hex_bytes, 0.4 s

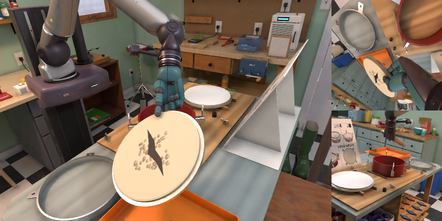R -29 263 440, -13 17 -98, 2 99 17, 0, tips 17 45 120, 16 58 124, 1 52 121, -10 43 56, -22 42 51. Base. Camera 469, -2 50 87, 100 5 0

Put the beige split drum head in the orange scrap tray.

88A8C6B837FA577785FFF7EA8088047FB7F27F68097F07FE800800800800800800800800800
